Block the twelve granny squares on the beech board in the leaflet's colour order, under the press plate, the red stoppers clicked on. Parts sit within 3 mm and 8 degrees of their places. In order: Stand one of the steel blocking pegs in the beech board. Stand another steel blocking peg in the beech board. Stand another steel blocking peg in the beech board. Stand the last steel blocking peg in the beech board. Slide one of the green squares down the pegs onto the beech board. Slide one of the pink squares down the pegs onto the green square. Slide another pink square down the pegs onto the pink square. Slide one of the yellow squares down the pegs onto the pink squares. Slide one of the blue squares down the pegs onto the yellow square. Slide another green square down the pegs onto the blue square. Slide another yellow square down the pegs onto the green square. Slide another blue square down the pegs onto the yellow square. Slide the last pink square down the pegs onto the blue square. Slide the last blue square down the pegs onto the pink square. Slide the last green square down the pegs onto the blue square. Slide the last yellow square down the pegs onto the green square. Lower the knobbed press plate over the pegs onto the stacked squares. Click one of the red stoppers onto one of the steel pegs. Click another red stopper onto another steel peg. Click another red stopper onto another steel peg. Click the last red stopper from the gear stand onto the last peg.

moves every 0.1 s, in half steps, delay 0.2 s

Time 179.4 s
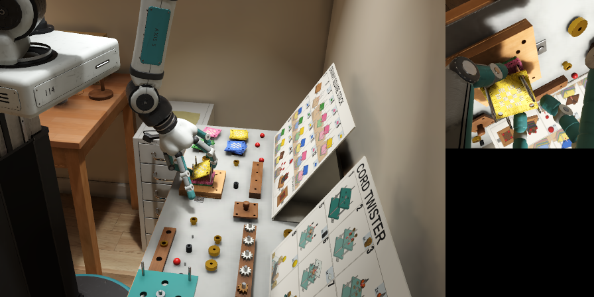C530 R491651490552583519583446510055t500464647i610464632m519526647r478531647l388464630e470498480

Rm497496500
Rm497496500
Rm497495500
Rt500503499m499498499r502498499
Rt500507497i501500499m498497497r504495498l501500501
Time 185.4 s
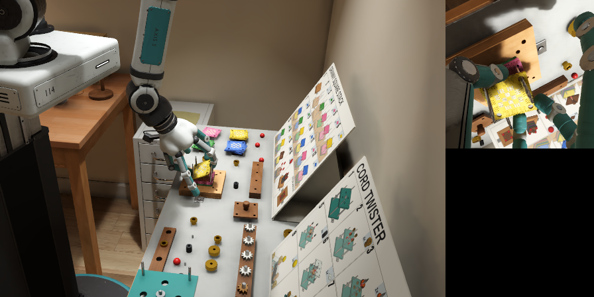C530 R491651490552583519583446510048t500466646i589471645m515521646r478530647l411471645e470498480

hold
Rm498498499r506492497
hold
hold
hold
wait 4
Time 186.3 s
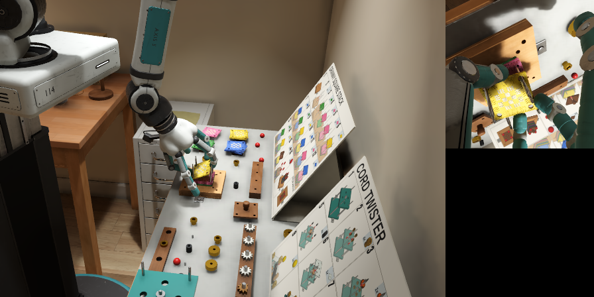C530 R491651490552583519583446510048t500466646i589471645m515521646r479530647l411471645e470498480

hold
hold
hold
hold
hold
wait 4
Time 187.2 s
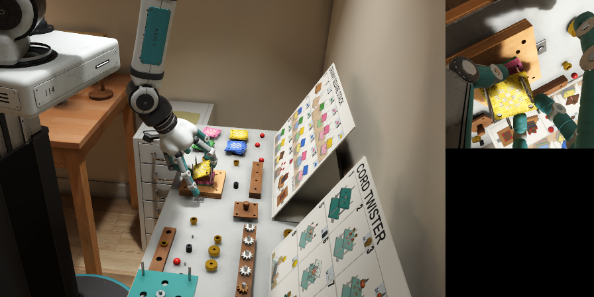C530 R491651490552583519583446510048t500466646i589471645m515521646r479530647l411471645e470498480

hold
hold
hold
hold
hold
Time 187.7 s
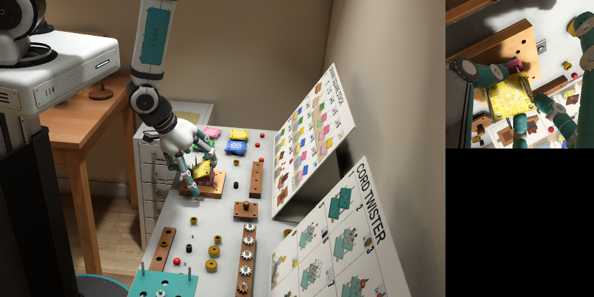C530 R491651490552583519583446510048t500466646i589471645m515521646r479530647l411471645e470498480

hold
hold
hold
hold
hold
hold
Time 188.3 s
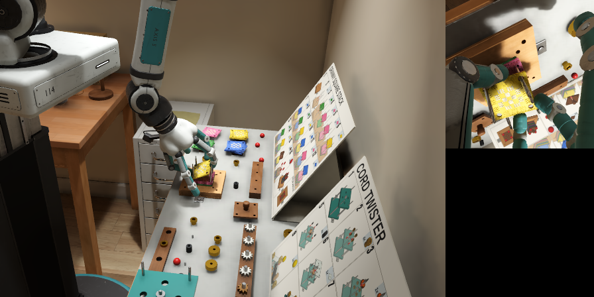C530 R491651490552583519583446510048t500466646i589471645m515521646r479530647l411471645e470498480

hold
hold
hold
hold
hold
